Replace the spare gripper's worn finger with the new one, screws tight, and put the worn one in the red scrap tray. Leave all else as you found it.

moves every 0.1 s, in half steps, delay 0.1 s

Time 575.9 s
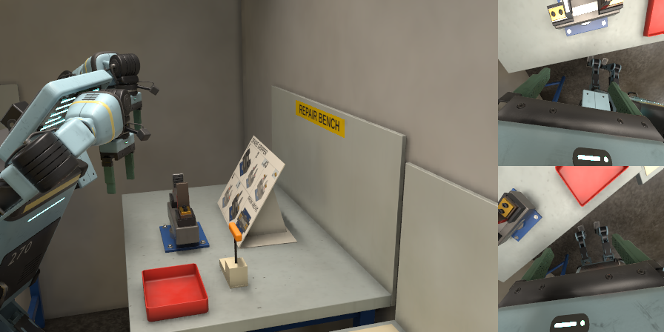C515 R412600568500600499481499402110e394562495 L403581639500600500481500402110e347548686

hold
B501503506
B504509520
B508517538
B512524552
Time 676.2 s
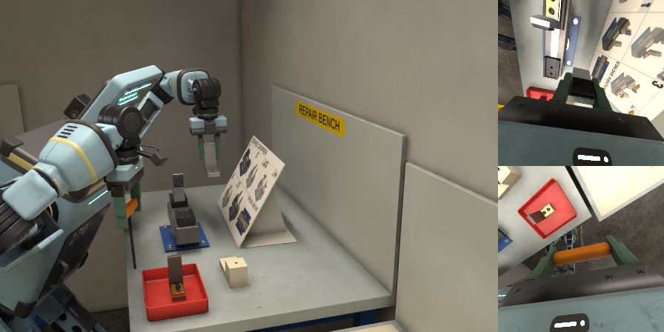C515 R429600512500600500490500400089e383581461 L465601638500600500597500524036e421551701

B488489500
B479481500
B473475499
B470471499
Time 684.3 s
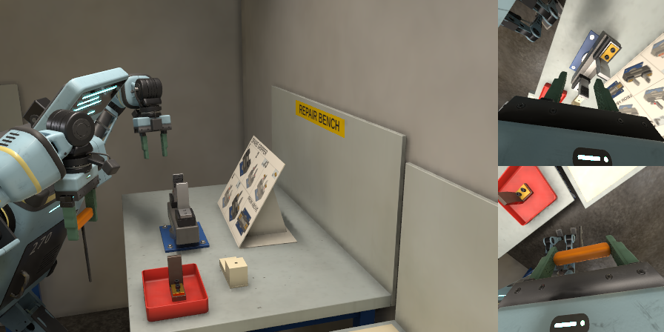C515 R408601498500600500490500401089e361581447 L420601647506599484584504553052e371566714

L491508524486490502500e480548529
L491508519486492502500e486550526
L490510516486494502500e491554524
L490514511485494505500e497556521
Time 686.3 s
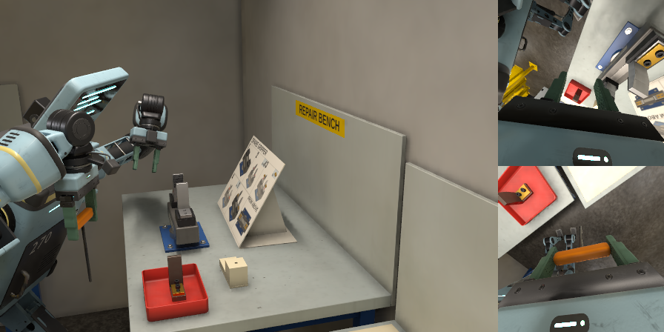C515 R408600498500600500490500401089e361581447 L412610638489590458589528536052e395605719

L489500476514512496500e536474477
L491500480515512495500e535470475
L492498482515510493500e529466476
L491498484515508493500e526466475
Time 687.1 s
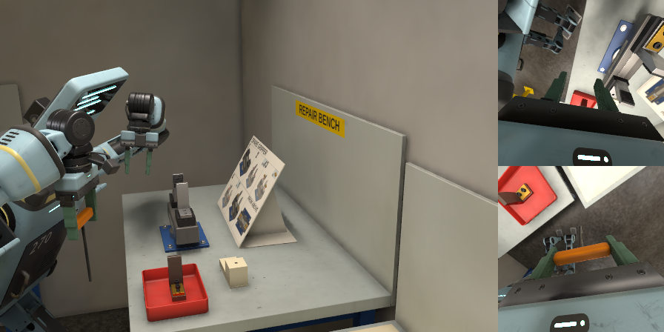C515 R408600498500600500490500401089e361580447 L408610630491598480596514526052e409592709

L495498494515504493500e510466482
L494498496513502494500e507468481
L497498497511502495500e504472485
L497498499511502495500
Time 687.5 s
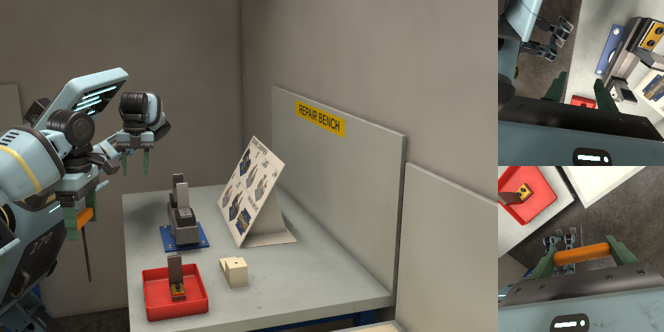C515 R408600498500600500490500401089e361580447 L407609629495599491597507524052e411585704

L498500501509500496500e499478489
L498500501507500497500e497480493
L500500500505500496500e499488494
L500500500503500497500e498490495
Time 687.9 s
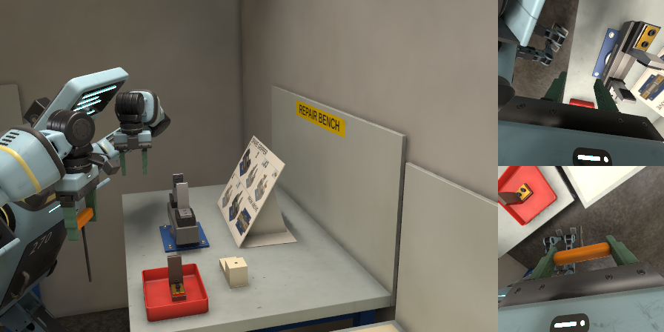C515 R408601498500600500490500401089e361580447 L407609629499600498597502524052e411580702

L500500500502500499500
hold
hold
L509504481
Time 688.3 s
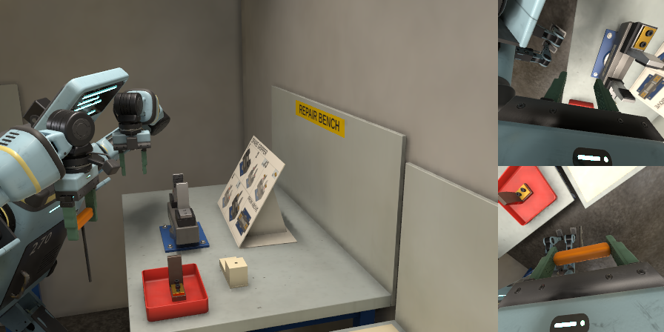C515 R408601498500600500490500401089e361580447 L407609629500600500597500524052e411579702

L520508458
L535512436502500499500
L543516421
L545518411
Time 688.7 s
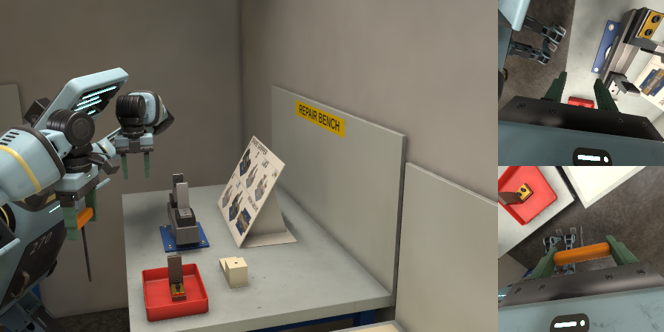C515 R408600498500600500490500401089e361580447 L411610621500600500597500524052e417577694

L547520406e546488418
L549524405e540490414
L547528406
L544534408
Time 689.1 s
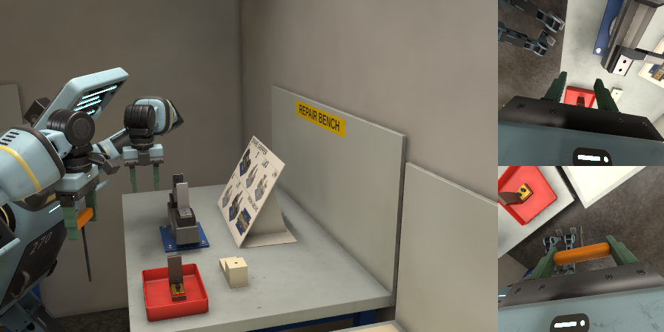C515 R408600498500600500490500401089e361580447 L421615601500600501597500524052e427575676

L541540407
L541546407
L539544407
L539546407e513514413
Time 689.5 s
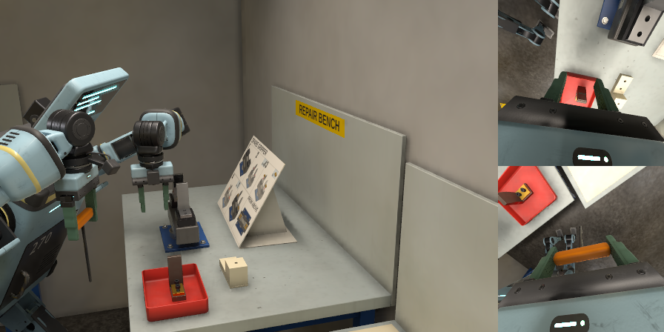C515 R408601498500600500490500401089e361580447 L430623581499600501597500524052e434578657

L541546407e509518413
L542544408499502498500
L540544409
L540542409
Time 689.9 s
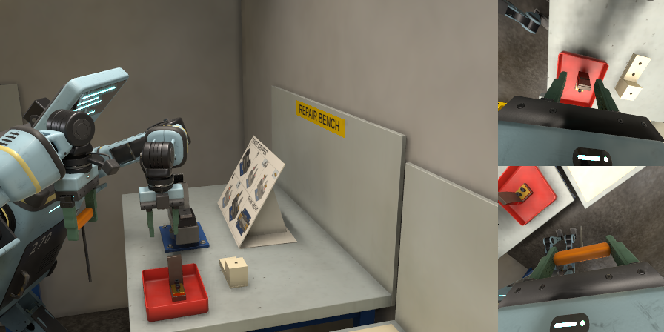C515 R408601498500600500490500401089e361580447 L439633561499600501597500524052e437582637

L537544413
L532546426
L524546447
L514546472
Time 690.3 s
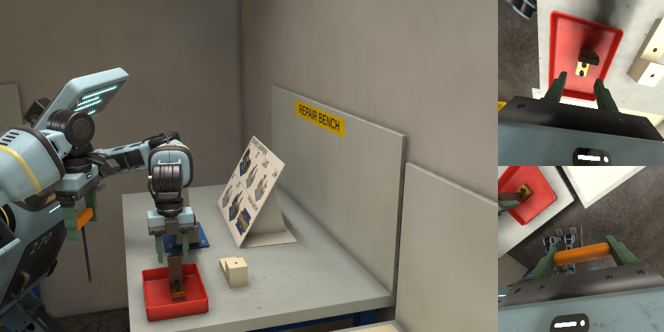C515 R408600498500600500490500401089e361580447 L447642543499600501597501523052e435590618

L505542491
L502524499
hold
L500500500
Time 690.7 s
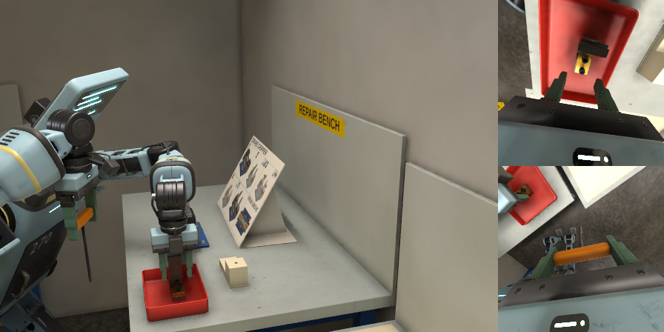C515 R408600498500600500490500401089e361580447 L448651539500600501597500523052e435594614

hold
hold
L500518500
L500538500500498500500
L500546500
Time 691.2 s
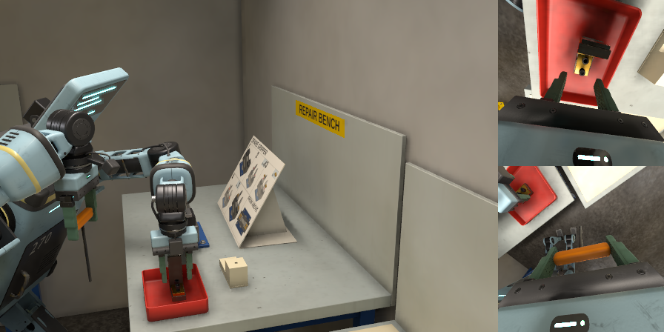C515 R408600498500600500490500401089e361580447 L448653539500600500597500524052e435595614

L500542500
L500532500
L498524501
L498514501
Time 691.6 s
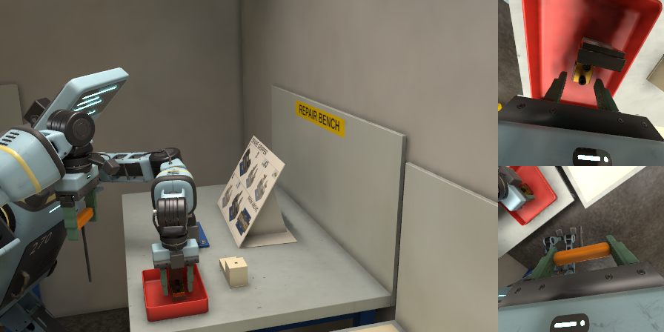C515 R408601498500600500490500401089e361580447 L448662539500600501597500524052e435600614

hold
hold
L500500500500500500460
L500500500500500500460
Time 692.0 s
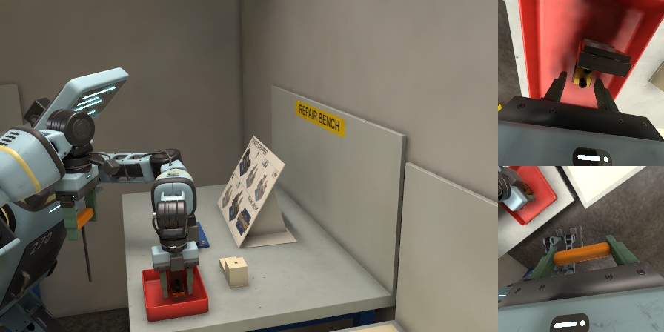C515 R408600498500600500490500401089e361580447 L448663539500600501597500524052e436601614

L500500500500500500460
L500500500500500500470
hold
hold
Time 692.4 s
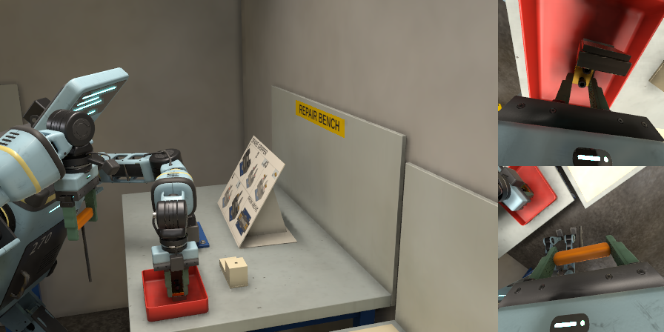C515 R408600498500600500490500401089e361580447 L448663539500600501597500524029e436601614

L500484500
L502466499
L502456499
L500452500
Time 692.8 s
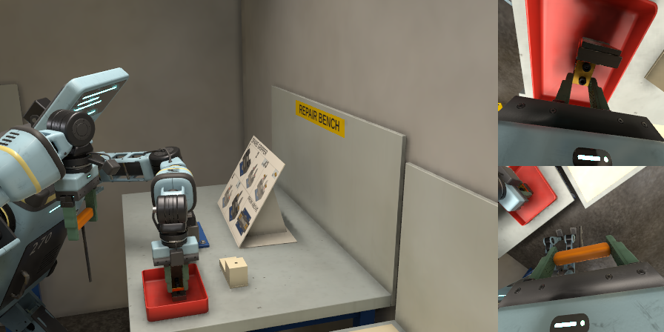C515 R408601498500600500490500401089e361580447 L449658539500600500597500524029e435599614

L497442499
L497428499
L496412495
L494400496
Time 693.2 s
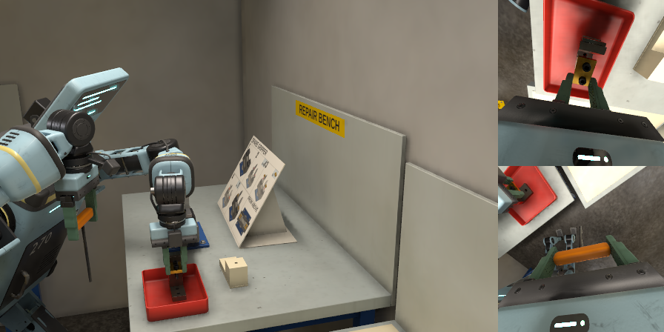C515 R408601498500600500490500401089e361580447 L448644539500600500597500524029e434593614

L490406511e485444507
L486420533
L482454566
L478486591
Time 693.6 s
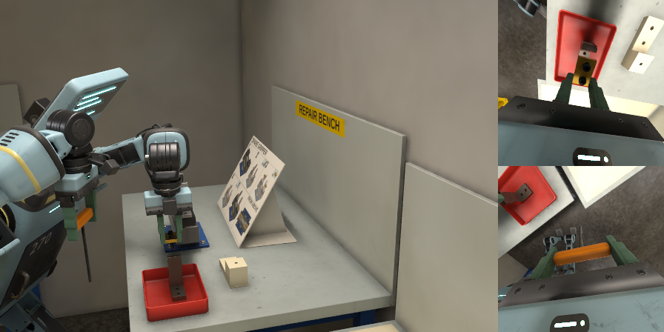C515 R408601498500600500490500401089e361580447 L445626543500600500597500524029e432582617

L476498606
L477500605
L487500607
L500500606
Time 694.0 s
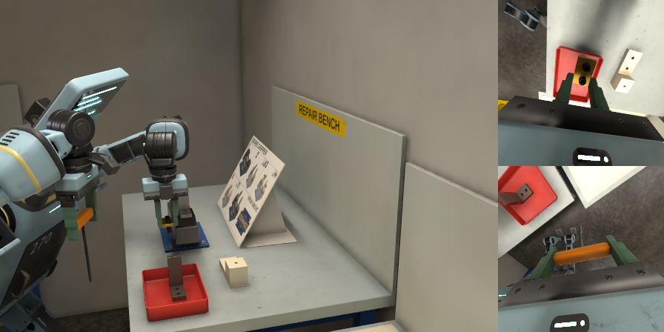C515 R408601498500600500490500401089e361580447 L441625565501600500597499524029e436579639

L511500607
L518502608e488508600
L520502607e481508599
L520500601
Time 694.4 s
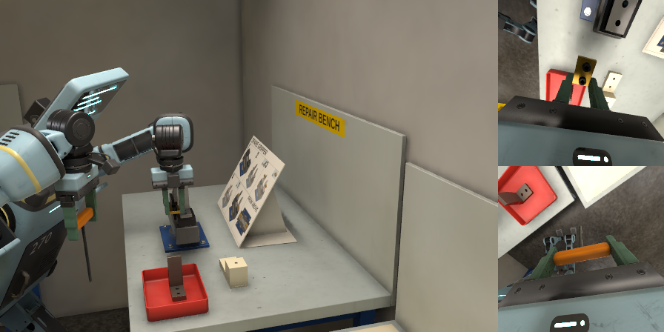C515 R408600498500600500490500401089e361580447 L443625588500600500597500524029e435581661

L520500592
L515502577
L508512556
L502520534
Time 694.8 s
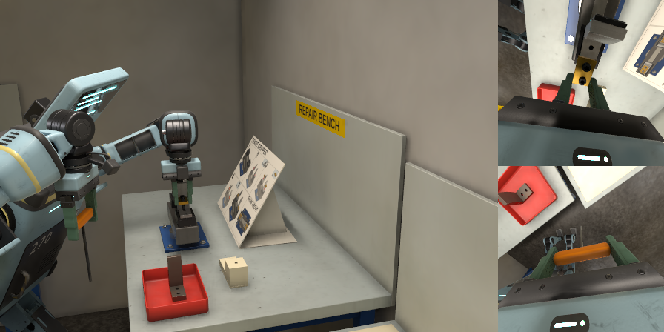C515 R408601498500600500490500401089e361580447 L446626607500600500597500524029e430585679

L500514515
hold
hold
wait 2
L501504502
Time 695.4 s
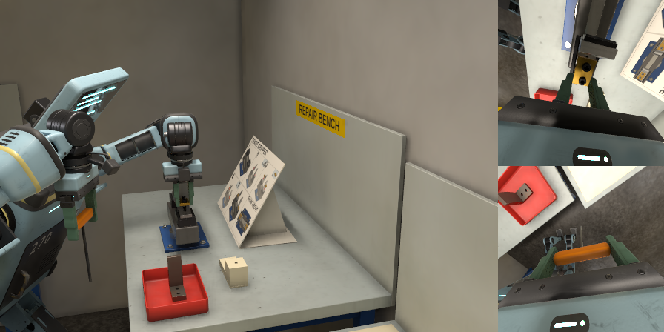C515 R408600498500600500490500401089e361580447 L446628610500600500597500524029e429587683

L501506506
L501508506
L502510504500498500500
L500512500
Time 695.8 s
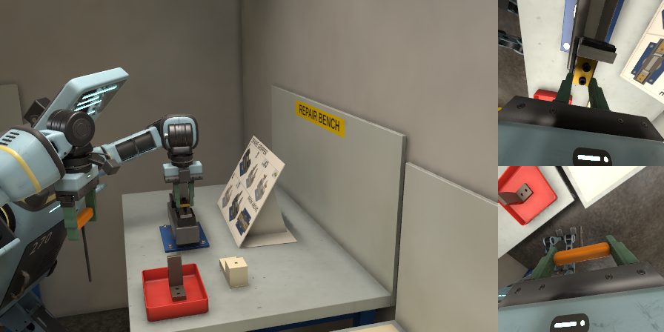C515 R408600498500600500490500401089e361580447 L447630611500600500597500524029e428588684

L500514500
L498516501
L498518501
L500518500
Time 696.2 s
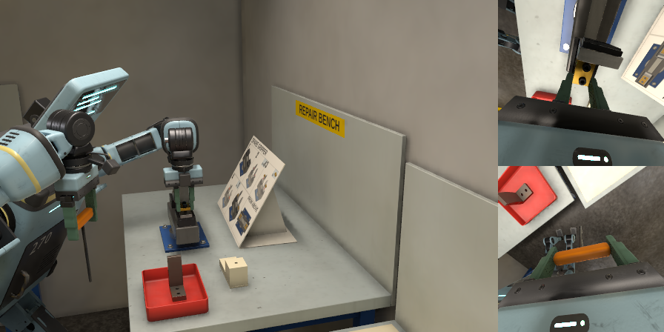C515 R408601498500600500490500401089e361580447 L447633611500600500597500525029e429589685

L500518500
hold
L500504500
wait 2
L500500500
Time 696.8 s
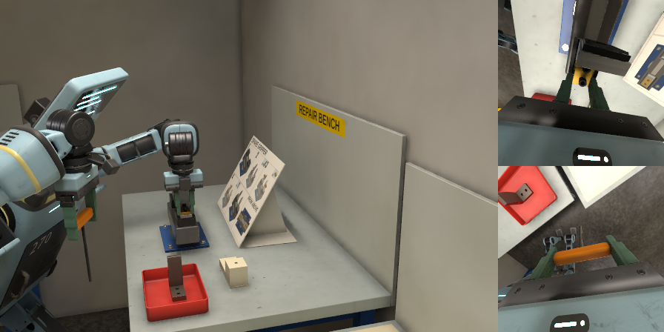C515 R408601498500600500490500401089e361580447 L447636611500600500597500525029e429591685

hold
hold
hold
L500500500500500500516
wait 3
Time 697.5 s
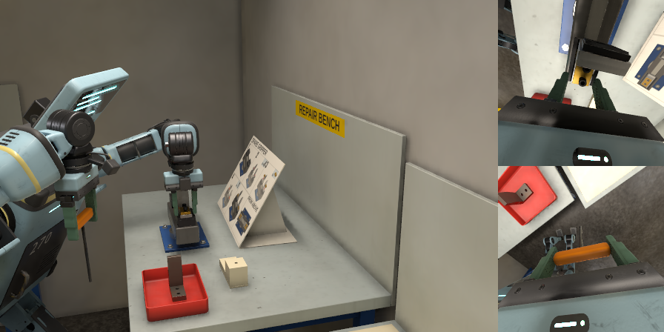C515 R408601498500600500490500401089e361580447 L447636611500600500597500525045e429591685

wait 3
L500484500
L500466500
L500440500
L500420500
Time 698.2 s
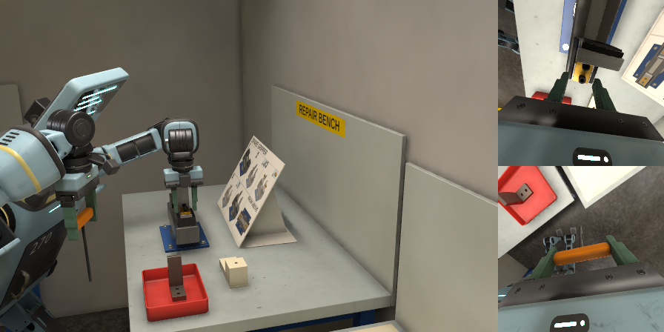C515 R408600498500600500490500401089e361580447 L447632611500600500597500525045e429589685

L500414515500510500500
L501418535500524500500
L500434564500540500500e471484537
L501454585500552500500e461494555
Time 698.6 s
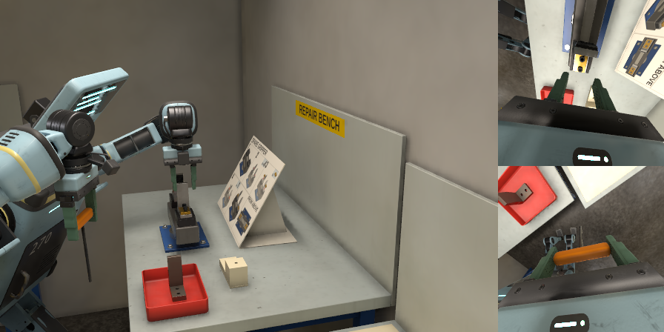C515 R408601498500600500490500401089e361580447 L447615614500600500599500516045e426583685

L500468597500560500500e452498564
L502474600500564500500e453508561
L501490598503562501500e458526558
L501508598502560499500e458536557
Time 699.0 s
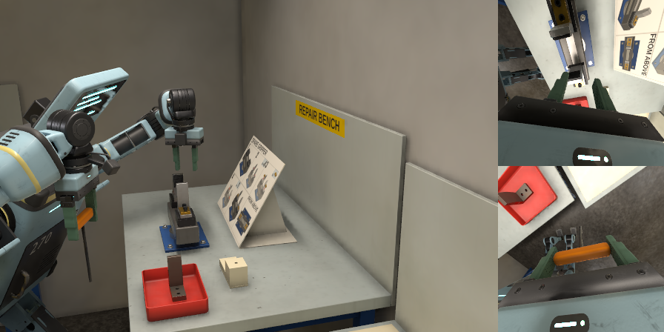C515 R408601498500600500490500401089e361580447 L447607634500600499597500474045e417583698

L501516590502554499500e452530555
L500516577500546500500e455518542
L500510557500538500500e464512532
L501510546502528499500e474508521
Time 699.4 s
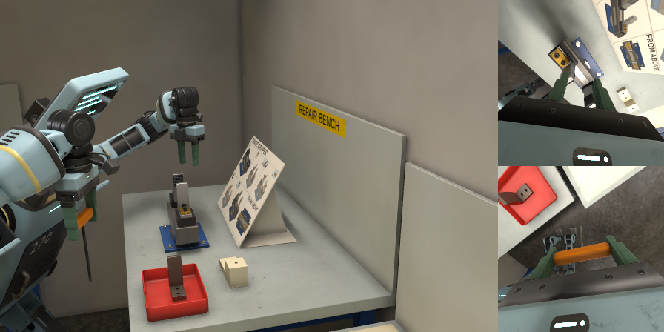C515 R408600498500600500490500401089e361580447 L447609653500600499579499438045e407589709

L502506528503516501500e483502512
hold
L500500500500502500500
hold
